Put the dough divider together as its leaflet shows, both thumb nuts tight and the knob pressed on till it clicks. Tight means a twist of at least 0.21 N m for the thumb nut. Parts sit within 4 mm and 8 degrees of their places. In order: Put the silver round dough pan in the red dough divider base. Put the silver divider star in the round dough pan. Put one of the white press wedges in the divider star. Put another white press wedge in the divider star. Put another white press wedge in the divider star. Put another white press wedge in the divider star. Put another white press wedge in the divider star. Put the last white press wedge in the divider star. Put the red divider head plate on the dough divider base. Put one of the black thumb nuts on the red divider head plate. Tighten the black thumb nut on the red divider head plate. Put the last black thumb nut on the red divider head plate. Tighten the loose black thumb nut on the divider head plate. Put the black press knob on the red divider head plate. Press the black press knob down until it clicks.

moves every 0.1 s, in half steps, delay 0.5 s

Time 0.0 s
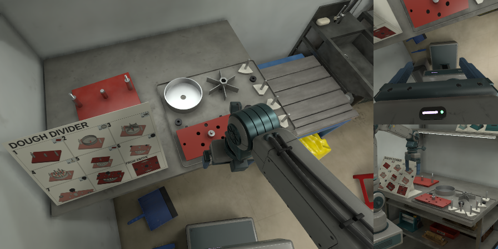C564 R529640287500600501599500511110e562562208

hold
E491499
E470496
E438492
E403488
E374484
E355482
E348481
E354482
E372484
E401487
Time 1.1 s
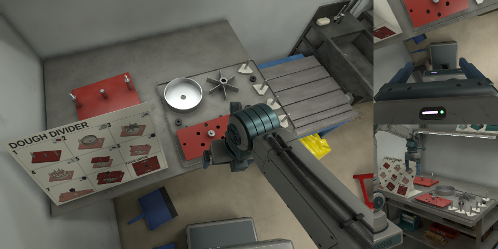C564 R529640287500600501599500511110e562562208

E438492
hold
hold
hold
hold
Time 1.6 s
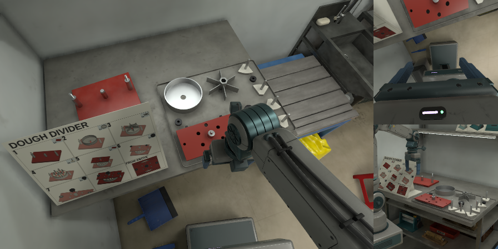C564 R529640287500600501599500511110e562562208

hold
hold
E499500
E487499
E463497
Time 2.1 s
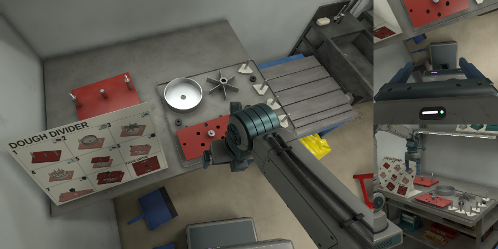C564 R529640287500600501599500511110e562562208

E430494
E397492
E369490
E350488
E341488
E344488
E358489
E382491
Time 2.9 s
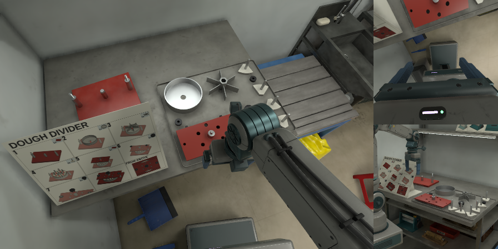C564 R529640287500600501599500511110e562562208

E415493
hold
hold
hold
hold
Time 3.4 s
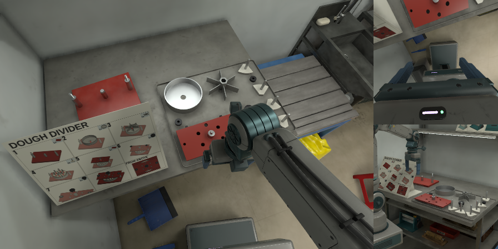C564 R529640287500600501599500511110e562562208

hold
hold
hold
E502500
E512501
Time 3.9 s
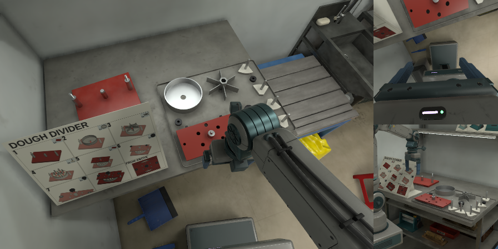C564 R529640287500600501599500511110e562562208

E531503
E556506
E583508
E608511
E630513
E650515
E666516
E679517
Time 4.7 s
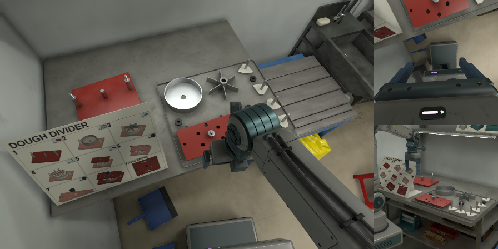C564 R529640287500600501599500511110e562562208

E686518
E690518
E689518
E683518
E673517
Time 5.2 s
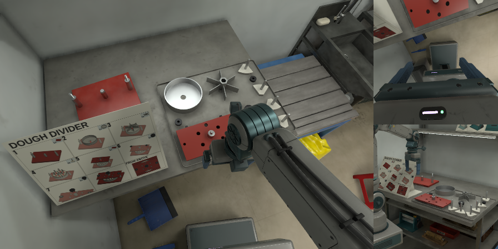C564 R529640287500600501599500511110e562562208

E659515
E641513
E620512
E596510
E569507
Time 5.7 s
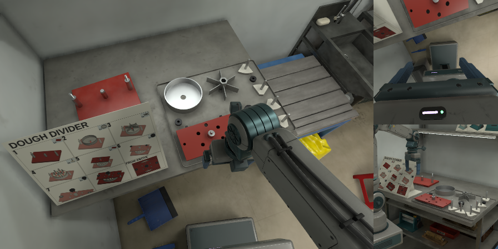C564 R529640287500600501599500511110e562562208

E542504
hold
hold
hold
hold
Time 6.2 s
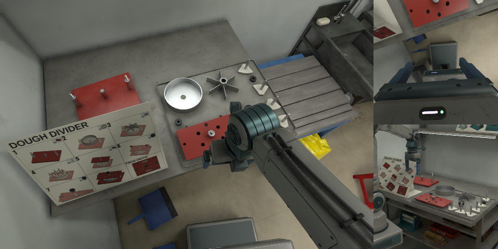C564 R529640287500600501599500511110e562562208

hold
hold
hold
hold
R500502500e500492502
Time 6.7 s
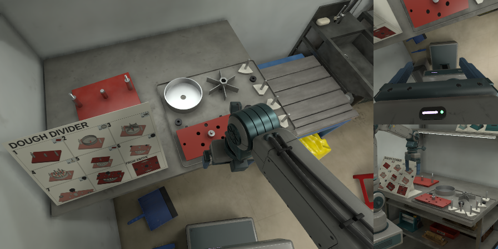C564 R529640287500600501599500511110e562562208

Re499484504
Re499476506
Re498472508
Re496466507
Re496462509
Re497460514
Re497458516
Re495456515
Re494456517
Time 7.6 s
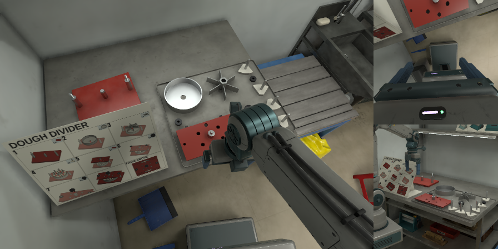C564 R529640287500600500599500510110e562556209

Re494456517
Re494458519
Re494460519
Re494466517
R500498500e497470516
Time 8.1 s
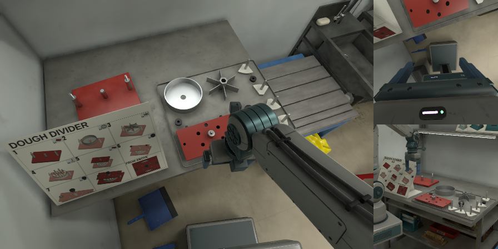C564 R529640287500600500599500511110e561548212

Re497476512
Re498482510
hold
hold
hold
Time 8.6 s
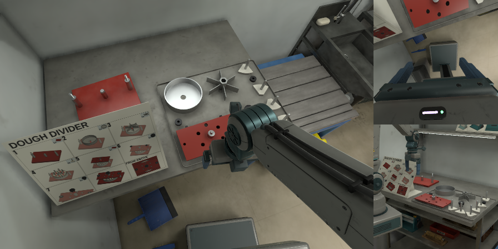C564 R529640287500600500599500511110e560537217

hold
hold
hold
B504500493
B511500478
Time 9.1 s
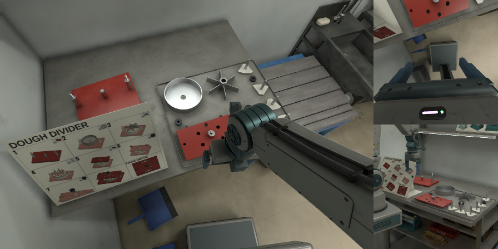C564 R529640287500600500599500511110e559534219

R502500502 B520499459
B528498442
R504500503 B534498432
B536498430
B535498432
B531498438
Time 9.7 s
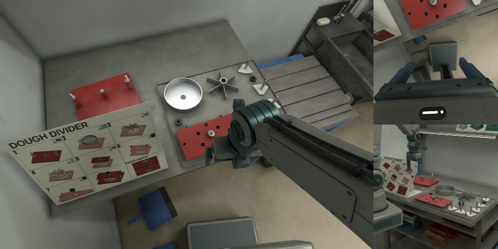C564 R532640290500600501600500507110e560534221

B525499451
B516499470
B508500490
R496498497 B506500508
B513500525
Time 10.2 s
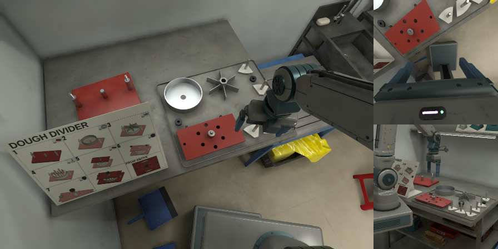C564 R559640314500600500598500482110e568534240

B524501540
B534501553
B540502564
R498500500 B545503573
B549504580
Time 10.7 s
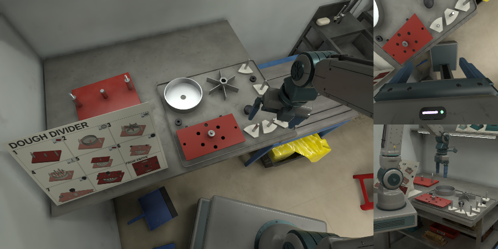C564 R564640319500600501597500477110e571534245

B550504579
B549503576
B545503570
B539503563
B532502552
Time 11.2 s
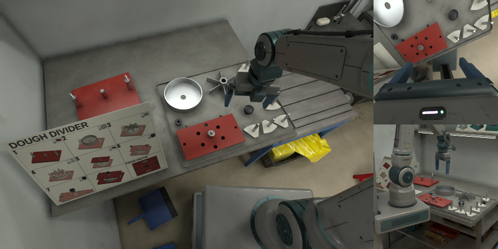C564 R542640337500600501600500501110e566534267

B523501535
B514501518
R503500499
R503500499
hold
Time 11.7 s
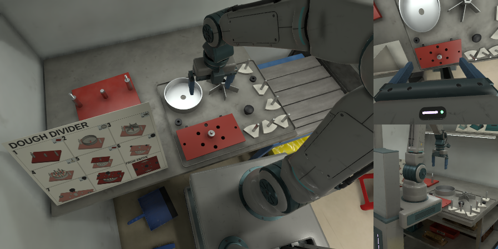C564 R517640349500600500597500525110e556534286

hold
hold
hold
R484500513502500501496 B500500500
R465504531504498502489
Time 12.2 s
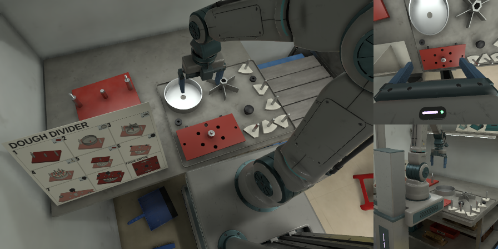C564 R513640351500600501596500528110e555534289

R444508552506496502500
R432512565510496502494
R429512572510496502500
R429512572509496504493
R425510571509496504500
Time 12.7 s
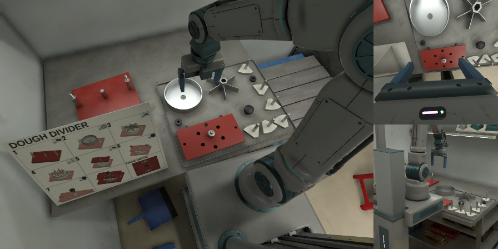C564 R510640354500600502596500528099e553534292

R422510567511496505493
R418510566511496505500
R417514565511496505494
R414518560509496504500
R411522547509496504494
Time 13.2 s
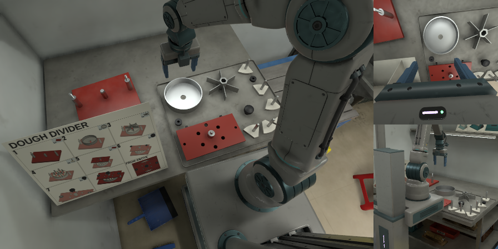C564 R493643371498600509595500531086e543540308

R409528531511498505500
R410534519511498505496
R410542504509496504500
R411546491507496503497
R412548478507498503500
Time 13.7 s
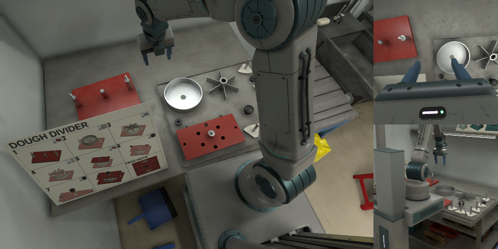C564 R471647387494598517594500535067e530550321

R414546473507498505497
R413546470507498505500
R410546471507498503497
R408546470507498503500
R411546474507496503497
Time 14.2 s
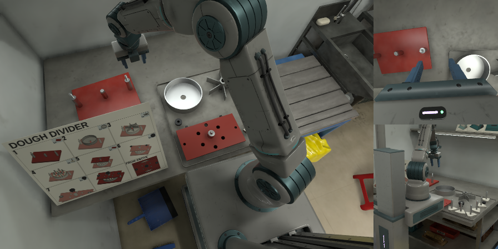C564 R448658387491597523593499537060e515560325

R413546475
R415544475506498502500
R431536478506498502500
R450526484
R477512493503500503500
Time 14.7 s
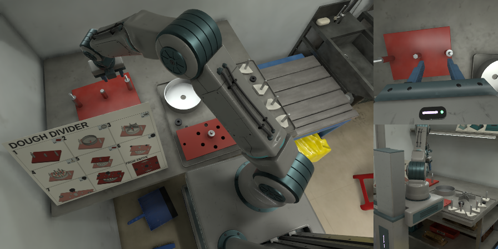C564 R428669381489595528592500538051e502569323

hold
hold
hold
hold
hold
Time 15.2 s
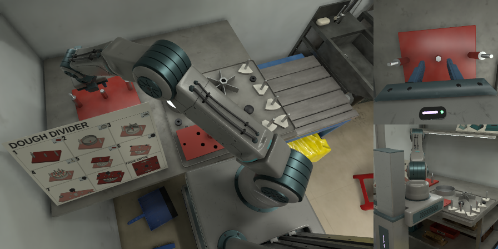C564 R410678376487594532592500540051e488584320

R506508502
R512518503
R518532508498500499500
R518540510
R512546514
R501546513
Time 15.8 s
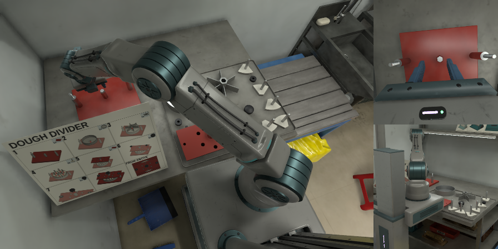C564 R410678376486594532592500540051e488584320

R496546516
R496544516
R496534514
R496524509
hold
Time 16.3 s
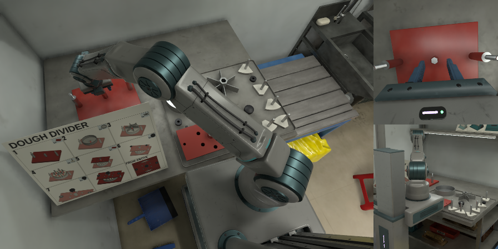C564 R413686378486594531592500540051e488586322

hold
R500500500
hold
hold
R496500498500500500484
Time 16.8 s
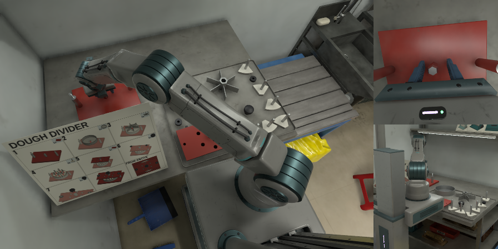C564 R412696381486594531592500540051e486595324

R493498495502500501460
R493500495502500501463
hold
hold
hold
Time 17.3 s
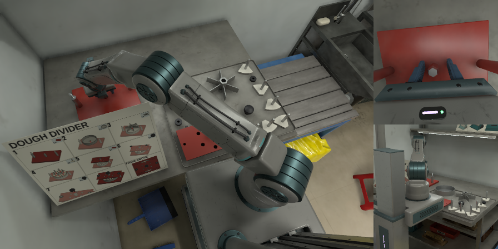C564 R412696381486594531592500540037e486595324

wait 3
R502500501
hold
R503498503
R504498506
R503500508
R504500510
R504500510
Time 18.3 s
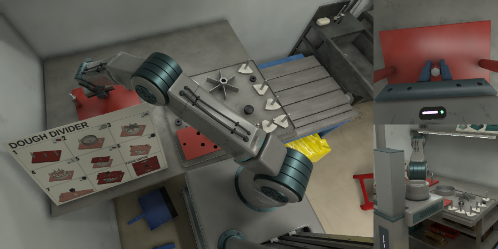C564 R411696381486594532592500540020e485596324

R506500511
R507500514
hold
R507500514
R507500514500502500500
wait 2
R508500516
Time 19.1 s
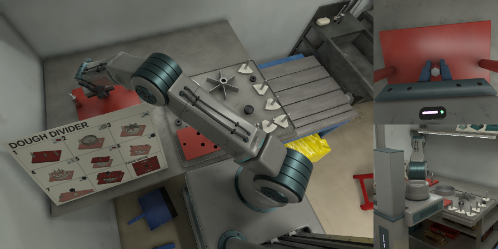C564 R411696381486594532592500540020e485596324

R510500517
R511500520
R512500522
R514498523
R516498524
R518498525
R520498526
R521498526
R523498529
R524498530
R524498530
R524498530
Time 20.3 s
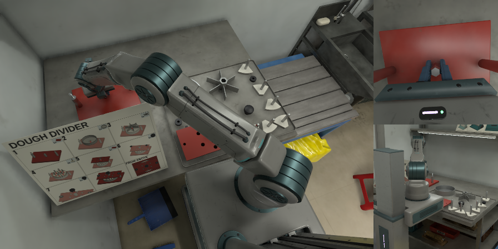C564 R411696381486594532592500540020e485596324

hold
R524498530
hold
R524498530
hold
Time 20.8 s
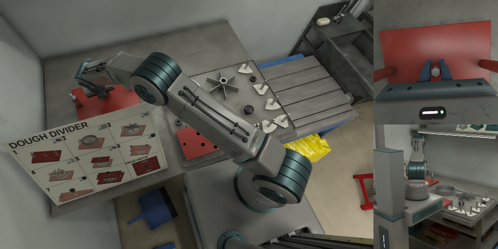C564 R411696381486594532592500540020e486595324

R522498525
R517498520
R512498514
R509498510
R505498504
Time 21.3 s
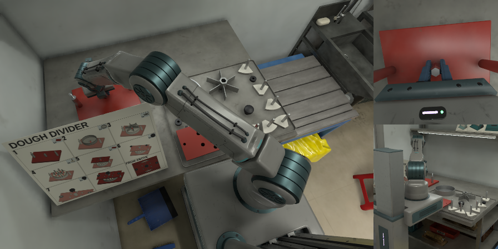C564 R411696381486594532592500540020e486595325

R503498503
R502498501
R502498501500502500525
R502498501
R497498497500500500500
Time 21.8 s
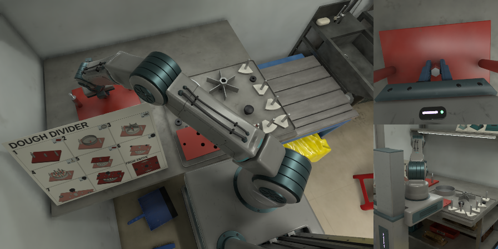C564 R411696381486594532592500540020e485595324

R494498493
hold
R499500497
hold
R500500500
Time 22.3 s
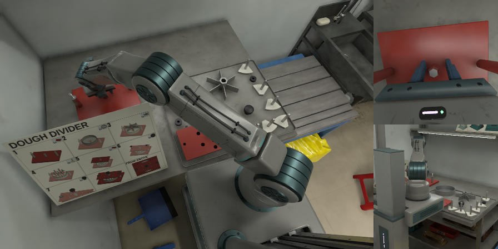C564 R412696382487594532592500539045e485596324

hold
hold
R503500503
R504496502
R504478495
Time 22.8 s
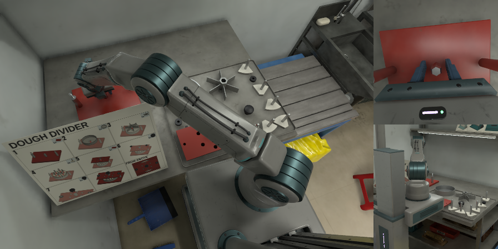C564 R411696380487594532592500539045e485596323

R504456484498502499500
R511428474496504498500
R518410468496506498500
R526400470494508498500
R535402473493514497500
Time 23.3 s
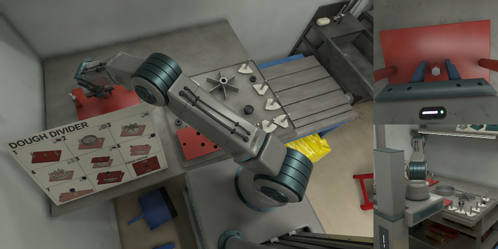C564 R411695380487594532592500539045e485595323

R552420485491524496500e542438494
R567442495488532497500e542446498
R575464507488536497500e536460502
R574478516488538497497e531468504
R574488516488538497497e529474508
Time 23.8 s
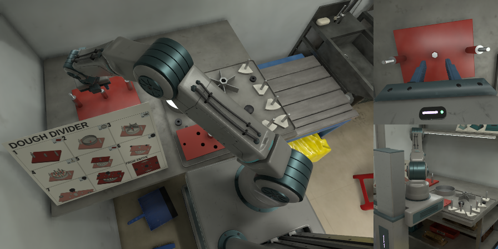C564 R416673373490595529594500533045e492578318

R574490516489536500500e531474509
R574490516489536500500
R571490517489536500500
R570490518489538500500
R568492518488538502500
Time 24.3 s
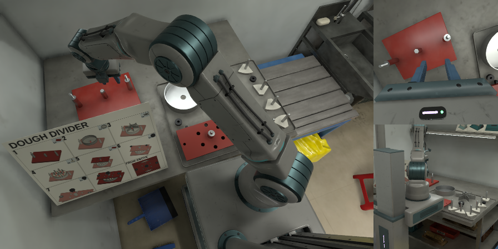C564 R432664374498598522600500507042e499569318

R569488516490536502500
R569490516490536502500
R566492512491536505500
R563498509491538505497
R560502501492538503500
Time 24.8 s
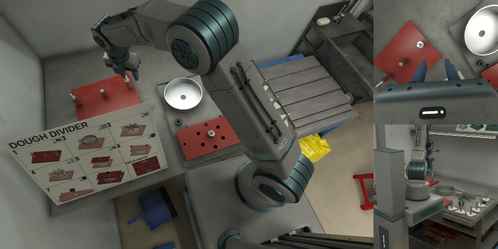C564 R450661378503599513597500474042e507563320

R558508496495536502500
R554514490497536503500
R554518484497538503500
R551522476497538501500
R549528471499538502500
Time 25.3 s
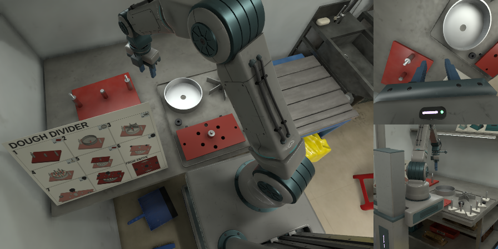C564 R467660381502600504583500445039e516557322

R548530468500538500500
R550530469500538500500
R547530465500538500500
R545530460500538500497
R545532460498538499500
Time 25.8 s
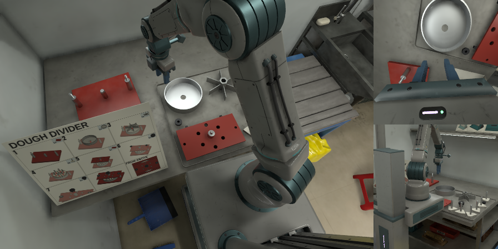C564 R481665376500600500558500419039e522552319

R544532462498536499500
R541528469500532500500
R535522473500526500500
R525516482500520500500
R516510492500512500500
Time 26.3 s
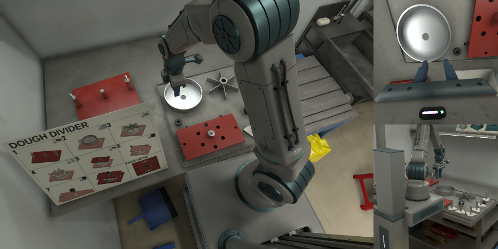C564 R493673367500600500528500404036e524549315

R508504497
hold
hold
hold
R498510499
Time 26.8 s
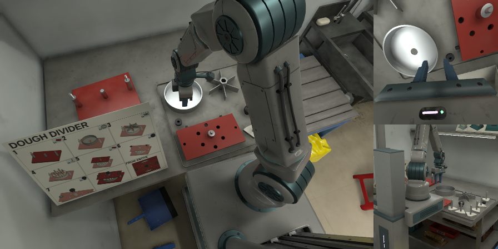C564 R501678362500600500507500400036e524548314

R498522499500500500496
R499536497
R501544498500500500497
R503548497
R500548500
R500548500
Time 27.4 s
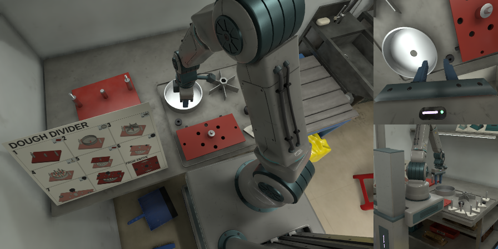C564 R501680361500600500506500400035e524549314

R500546500500500500496
R502540501
R499534502
R500524500
R498516499
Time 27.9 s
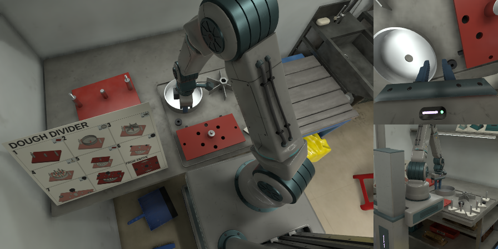C564 R501692361500600500506500400029e519556322

R501508498
hold
R500500500
R500498500500500500475
hold
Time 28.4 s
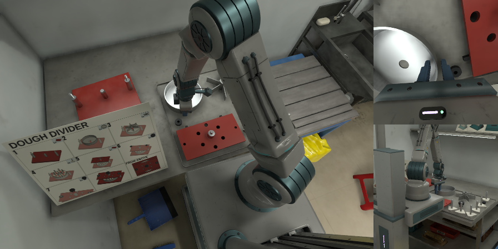C564 R501700361500600500506500400025e516561327

R500500500
hold
hold
R500500500500502500500
hold
hold
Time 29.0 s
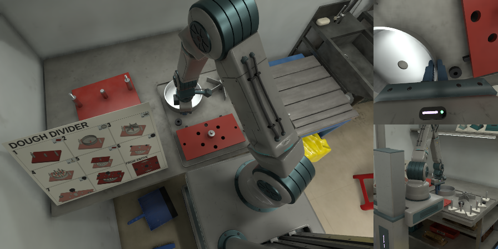C564 R501700361500600500506500400003e516561327

R502488501
R502472501
R499452502
R498438499
R497442501
R499454502
R501470503
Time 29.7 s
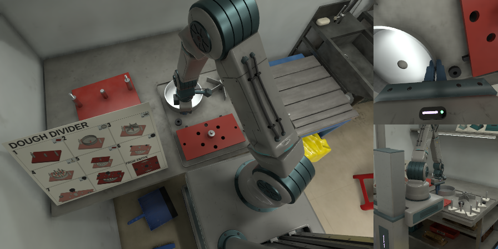C564 R501699361500600499506499400004e516561327

R501480503
R500488500
R499494502
R499498502504500500500
hold
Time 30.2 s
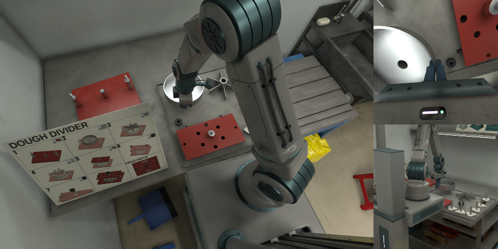C564 R501687361500600499506499400004e520553319

hold
hold
R493482512502494501500
R482466527502488501500e511494500
R470446546504482500500
